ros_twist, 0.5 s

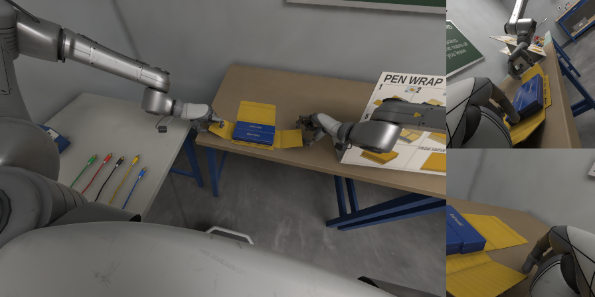R 592 -190 20, 15 36 -92, 81 49 32, 27, tips 15 21 122, 17 81 123, 7 47 81, -11 44 72. L 528 156 26, 19 -39 -90, -22 88 -43, 35, tips 14 -16 126, 17 -86 127, 7 -47 81, -11 -44 72. Base. Camera 125 17 509, 55 13 -83, 23 -97 0

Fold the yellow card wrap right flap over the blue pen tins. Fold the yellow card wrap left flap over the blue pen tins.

right_twist: {linear: {x: 0.001, y: 0.027, z: -0.003}, angular: {x: 0.03, y: 0.09, z: -0.04}}
right_gripper: {position: 0.027}
right_thumb: {thumb_x: 0.000, thumb_y: 0.000, thumb_z: 0.000}
right_index: {index_x: 0.000, index_y: 0.000, index_z: 0.000}
right_middle: {middle_x: 0.000, middle_y: 0.000, middle_z: 0.000}
right_ring: {ring_x: 0.000, ring_y: 0.000, ring_z: 0.000}
left_twist: {linear: {x: 0.001, y: -0.032, z: 0.000}, angular: {x: 0.01, y: -0.02, z: -0.03}}
left_gripper: {position: 0.035}
left_thumb: {thumb_x: 0.000, thumb_y: 0.000, thumb_z: 0.000}
left_index: {index_x: 0.000, index_y: 0.000, index_z: 0.000}
left_middle: {middle_x: 0.000, middle_y: 0.000, middle_z: 0.000}
left_ring: {ring_x: 0.000, ring_y: 0.000, ring_z: 0.000}
cmd_vel: {linear: {x: 0.000, y: 0.000}, angular: {z: 0.000}}
